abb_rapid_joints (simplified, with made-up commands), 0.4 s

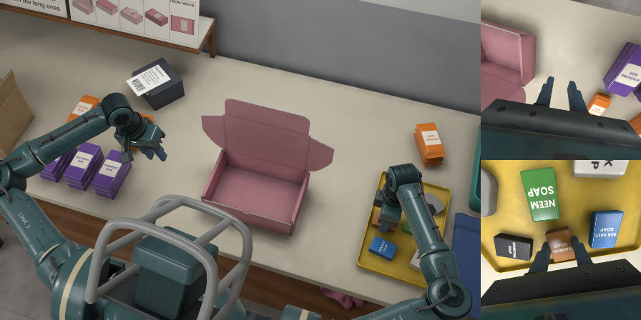R joints 87 55 -89 83 88 -88 -60, 518 -346 22, 0 0 -100, -100 2 0, 41. L joints 103 64 -88 107 104 -86 45, 454 257 149, 14 -24 -96, 2 97 -24, 28. Torso joints 256. Base. Camera -224 -235 1305, 52 20 -83, 32 -95 -3
T_ROB_R: MoveAbsJ [86.7,54.7,-88.8,83.1,88.2,-88.4,-60.4], v10, fine, tool0;
T_ROB_R: g_MoveTo 41.3;
T_ROB_L: MoveAbsJ [103.4,63.6,-88.4,106.8,104.2,-85.8,44.6], v10, fine, tool0;
T_ROB_L: g_MoveTo 28.2;
Set_torso [255.7];
Set_base [0.0,0.0,0.0];

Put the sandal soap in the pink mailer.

T_ROB_R: MoveAbsJ [91.6,53.4,-87.1,85.5,90.5,-94.3,-56.1], v150, fine, tool0;
T_ROB_R: g_MoveTo 36.6;
T_ROB_L: MoveAbsJ [103.5,63.7,-88.3,106.8,104.2,-85.9,44.5], v10, fine, tool0;
Set_torso [254.8];
